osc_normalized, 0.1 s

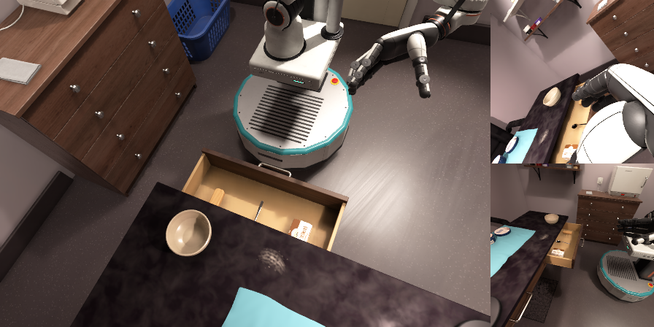R 395 412 343, 97 10 -24, 8 -99 -9, 136, tips 21 -15 175, 30 148 177, 6 149 178, -18 150 173, -40 147 146. Camera 976 387 980, -36 -31 -88, -41 90 -14

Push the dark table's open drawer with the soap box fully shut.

[0.036, -0.051, -0.102, 0.001, 0.091, 0.011, -1.00, 0.000, 0.000, 0.000, 0.000, 0.000, 0.000, 0.000, 0.000, 0.000, 0.000, 0.000, 0.000, 0.000, 0.000, 0.000]
